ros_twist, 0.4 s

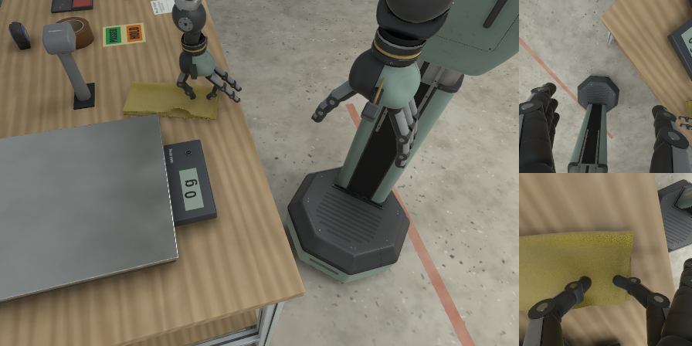R 328 -516 916, -1 2 -100, -45 89 3, 28, tips 0 -29 144, 23 100 131, 0 17 145, -23 100 131. L 482 -61 1167, 0 0 -100, 0 -100 0, 126, tips 0 76 145, 23 -74 147, 0 -74 147, -23 -74 147. Camera 895 -34 1566, -52 -26 -81, -49 87 4

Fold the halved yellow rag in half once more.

right_twist: {linear: {x: 0.003, y: 0.002, z: -0.022}, angular: {x: 0.00, y: 0.00, z: 0.00}}
right_gripper: {position: 0.032}
right_thumb: {thumb_x: 0.000, thumb_y: 0.000, thumb_z: 0.002}
right_index: {index_x: 0.000, index_y: 0.006, index_z: -0.008}
right_middle: {middle_x: 0.000, middle_y: 0.015, middle_z: 0.005}
right_ring: {ring_x: 0.000, ring_y: 0.007, ring_z: -0.006}
left_twist: {linear: {x: 0.000, y: 0.000, z: 0.000}, angular: {x: 0.00, y: 0.00, z: 0.00}}
left_gripper: {position: 0.126}
left_thumb: {thumb_x: 0.000, thumb_y: 0.000, thumb_z: 0.000}
left_index: {index_x: 0.000, index_y: 0.000, index_z: 0.000}
left_middle: {middle_x: 0.000, middle_y: 0.000, middle_z: 0.000}
left_ring: {ring_x: 0.000, ring_y: 0.000, ring_z: 0.000}
